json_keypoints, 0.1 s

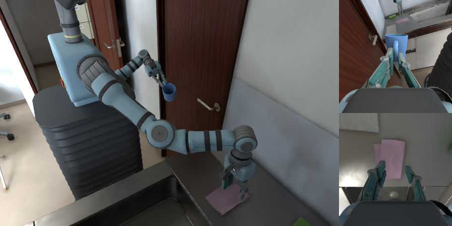R 323 -645 71, 1 -8 -100, 7 -99 8, 50. L 411 5 132, 2 -94 -34, -96 7 -26, 10. Camera -91 -896 745, 40 67 -62, 86 -51 0
{"right": {"points": [322.1, -635.4, 191.1, 320.5, -610.3, 68.6, 325.2, -680.3, 74.4]}, "left": {"points": [407.8, 117.5, 173.1, 396.3, 5.9, 127.9, 424.8, 3.8, 135.5]}}

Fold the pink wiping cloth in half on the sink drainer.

{"right": {"points": [326.0, -632.5, 189.8, 326.2, -619.3, 68.3, 329.6, -665.3, 72.1]}, "left": {"points": [407.7, 117.6, 173.1, 400.8, 5.6, 129.3, 420.1, 4.2, 134.4]}}
